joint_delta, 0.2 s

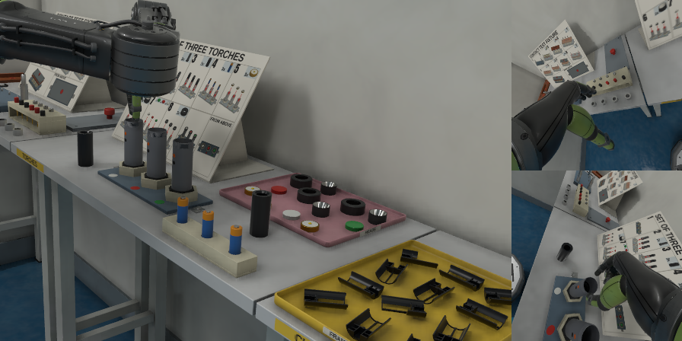R joints 52 79 -49 122 91 -61 -7, 403 -274 141, -2 0 -100, 70 71 -2, 25, tips 15 19 124, 15 75 126, 6 43 70, -10 40 61, -22 40 55. L joints 87 67 -77 140 62 -86 72, 390 216 181, 0 -1 -100, -100 0 0, 96, tips 15 12 123, 21 -106 124, 4 -106 125, -13 -107 122, -28 -104 102. Torso joints 380. Base. Camera -569 -1053 422, 85 43 -31, 47 -88 7

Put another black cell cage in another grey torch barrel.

R521490513503511470510502t500499500i500501500m500501503r500500503l501498503
